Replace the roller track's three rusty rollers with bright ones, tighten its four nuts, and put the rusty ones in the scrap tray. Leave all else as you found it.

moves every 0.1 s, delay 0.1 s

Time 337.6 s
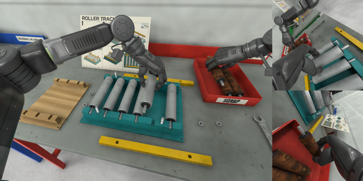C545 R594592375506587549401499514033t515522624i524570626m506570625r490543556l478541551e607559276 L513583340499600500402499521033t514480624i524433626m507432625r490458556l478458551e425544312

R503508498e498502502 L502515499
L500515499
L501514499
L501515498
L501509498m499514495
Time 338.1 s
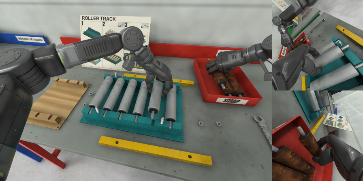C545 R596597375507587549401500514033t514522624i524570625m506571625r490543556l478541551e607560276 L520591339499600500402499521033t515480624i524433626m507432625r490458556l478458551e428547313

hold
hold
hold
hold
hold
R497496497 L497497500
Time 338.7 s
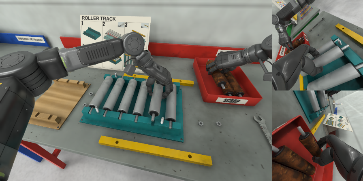C545 R596597375507587549401500514033t514522624i524570625m506571625r490543556l478541551e607560276 L521594339500600500402499521033t515480624i524433626m507432626r490458556l478458551e428548313

hold
hold
L499498498
hold
hold
R498499498 L499498499
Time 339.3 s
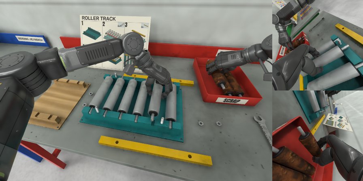C545 R596597375507587549401500514033t514522624i524570625m506571625r490543556l478541551e607560275 L520594339499600500402499521033t515480624i524433626m507432626r490458556l478458551e428548313

R498501498 L500499499
R499503498 L500500499500498500500
R499502498 L500500499
R499502498 L499500499
R499501498 L499501499
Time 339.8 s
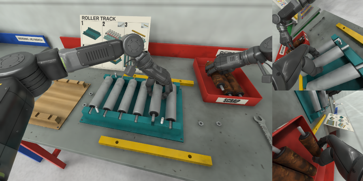C545 R596599375507587549401500514033t514522624i524570625m506571625r490543556l478541551e607562275 L521595339499600500402499520033t515480624i524433626m507432626r490458556l478458551e428549313

R499502498 L499502499
R499502498 L499503499
R499502498t503531490m500484494 L499502499
R499502498 L499502498
R499502498 L499502498
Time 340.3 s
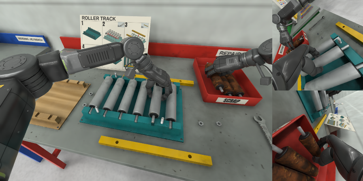C545 R596602375507587549401500514033t514522624i524570625m506570625r490543556l478541551e607563275 L521598339499600500402499520033t515480624i524433626m507432626r490458556l478458551e428550313

R499502498 L499503498
R499502498 L499502499
R499502499 L499502499
R499501499 L499502499
R499501498 L499502499
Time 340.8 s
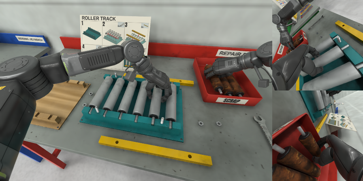C545 R596605375507587549401500514033t515522624i524570625m506570625r490543556l478541551e607564275 L521600339499600500402499520033t515480624i524433626m507432626r490458556l478458551e428551313

R499502497 L499502499
R500503497 L499503499
R499503498 L499503499
R498496498 L499497499
Lt505468489m498513495
